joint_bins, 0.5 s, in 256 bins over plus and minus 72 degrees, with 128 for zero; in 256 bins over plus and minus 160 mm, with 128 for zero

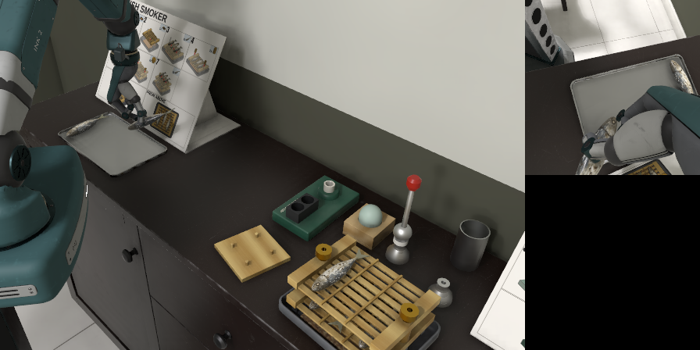R joints -75 47 86 55 -84, 224 488 954, 54 -31 -78, -76 22 -61, 0, tips 38 39 120, 21 42 63, 5 45 120. Torso joints 708. Base. Camera 343 -625 1597, 12 79 -60, 99 -15 1

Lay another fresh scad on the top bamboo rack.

143 125 130 126 167 0 128 128 128 128 128 128 128 128 128 128 128 128 128
